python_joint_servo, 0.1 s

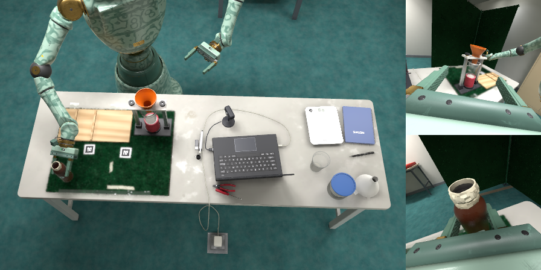R joints 40 52 -57 65 -10 -48 122, 599 -582 133, 75 -56 -35, -61 -80 -2, 53. L joints 73 71 -115 107 -130 -54 35, 409 196 256, 37 -93 2, -93 -37 1, 110. Torso joints 341. Base. Camera 1413 -251 1801, -38 18 -91, 44 90 0
right.servo_j([0.690, 0.915, -0.987, 1.133, -0.169, -0.841, 2.121])
right.gripper.move(0.053)
left.servo_j([1.278, 1.233, -2.012, 1.868, -2.276, -0.941, 0.610])
left.gripper.move(0.110)
torso.move(0.341)
base.move(0.000, 0.000, 0.000)

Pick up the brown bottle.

right.servo_j([0.699, 1.039, -0.994, 1.394, -0.042, -0.909, 2.030])
right.gripper.move(0.043)
left.servo_j([1.277, 1.232, -2.012, 1.867, -2.275, -0.942, 0.610])
